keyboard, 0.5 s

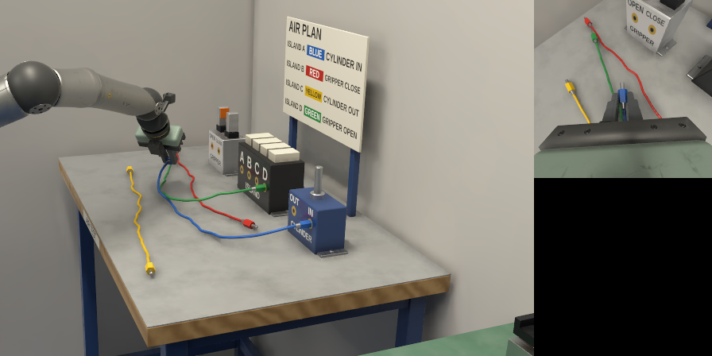R -235 551 1821, 16 78 61, 96 2 -28, 14. Camera 626, 1 31 95, 100 -3 0

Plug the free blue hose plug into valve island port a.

> d40 r11 s29 e20 x14
